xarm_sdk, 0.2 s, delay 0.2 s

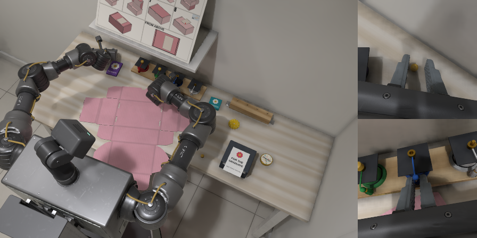R 707 -73 827, 76 -4 -64, -5 -100 0, 10. L 786 313 817, 75 28 -60, 35 -94 0, 28. Camera -146 -412 2138, 46 16 -87, 38 -93 3
right.set_servo_cartesian([706.6, -72.9, 826.6, 179.9, -49.9, -3.0])
right.set_gripper_position(81)
left.set_servo_cartesian([786.1, 313.2, 817.3, 179.9, -53.2, 20.8])
left.set_gripper_position(214)

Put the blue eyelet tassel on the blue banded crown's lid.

right.set_servo_cartesian([706.8, -73.0, 824.4, 179.9, -49.9, -3.1])
right.set_gripper_position(0)
left.set_servo_cartesian([786.1, 313.1, 817.3, 179.9, -53.2, 20.8])
